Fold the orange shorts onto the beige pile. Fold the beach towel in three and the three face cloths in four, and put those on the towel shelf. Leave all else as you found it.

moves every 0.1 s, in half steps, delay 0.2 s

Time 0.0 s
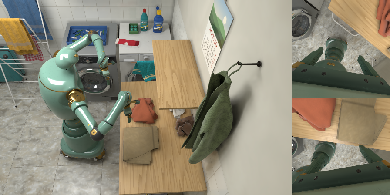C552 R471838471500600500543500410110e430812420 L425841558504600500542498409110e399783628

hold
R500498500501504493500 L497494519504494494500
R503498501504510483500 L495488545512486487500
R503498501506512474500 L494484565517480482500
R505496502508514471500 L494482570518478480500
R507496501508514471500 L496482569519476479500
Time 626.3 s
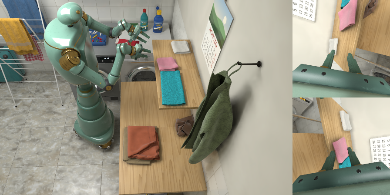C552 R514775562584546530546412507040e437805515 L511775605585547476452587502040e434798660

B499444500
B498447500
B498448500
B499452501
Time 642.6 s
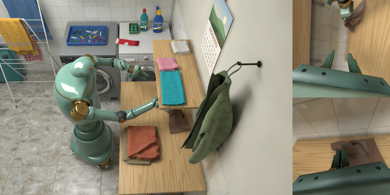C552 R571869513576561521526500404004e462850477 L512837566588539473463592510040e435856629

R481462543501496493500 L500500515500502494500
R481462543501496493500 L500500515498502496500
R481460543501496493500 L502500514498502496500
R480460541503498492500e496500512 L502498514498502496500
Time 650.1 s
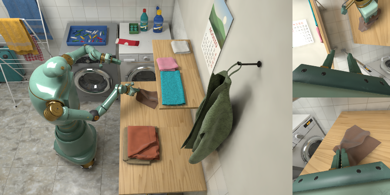C552 R495875562570557543552500415004e408861485 L457818589595527483483587546040e372838650

R477498492500502500500 L508504499510502504500
R456500483500506500500 L516510498519504509504
R443498478498506501500 L518512497522506512500
R441498477498506501500 L521514498524504512500
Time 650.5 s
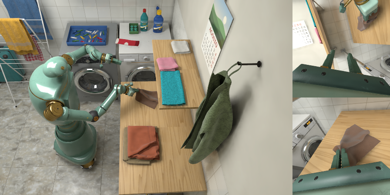C552 R491875561570557542551500414004e407863485 L458819589594530484482585550040e373837650

R441498479499506503500 L522514500524504512500
R442500480499508503500 L522514500525506514500
R443498482499508503500 L521520498525506514500
R444498484499506503500 L519526494528506515500
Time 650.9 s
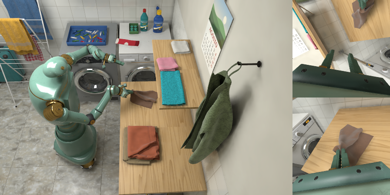C552 R479875556572558538547500412004e398871483 L463821589590541487477573565044e380836648

R446500485497506503500e464522502 L517530495529508514500
R446500483497506503500e464520502 L518530497529508514500
R445500486499506503500e461520505 L518530497528508515500
R447498487499506503500e468516502 L516526498525506514500
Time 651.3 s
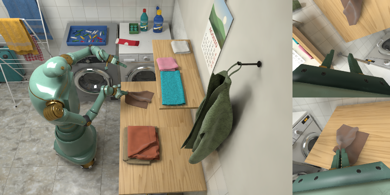C552 R468875552572560534543500410004e390877483 L468827588585553492474555580044e386834645

R468498491e487508499 L508516499516504508500
R488500496498504501500e497502499 L502504499
hold
hold
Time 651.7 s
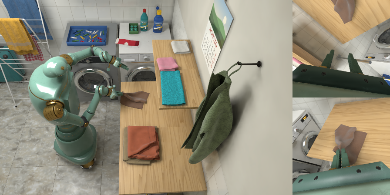C552 R459875550573561531540499408004e384881483 L471831588580560497473540588044e391833641

R500498500
hold
hold
L499500498
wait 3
